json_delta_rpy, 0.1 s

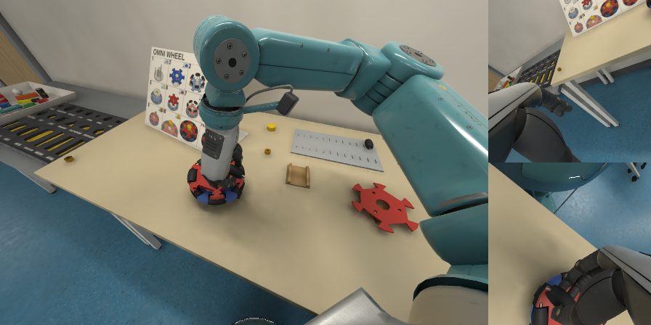R 438 -103 119, 38 -38 -84, -44 73 -53, 19, tips 15 30 125, 24 64 125, 6 63 125. L 314 440 173, 0 0 -100, -99 17 0, 96, tips 15 13 123, 24 -101 126, 6 -106 125. Base. Head -23 44. Camera 203 -31 383, 66 -27 -70, -38 -92 0

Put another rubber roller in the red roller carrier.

{"right": {"position": {"x": -1.4, "y": 20.8, "z": -2.7}, "rotation": {"roll": -0.4, "pitch": -0.9, "yaw": 2.5}, "grip": 0.04}}
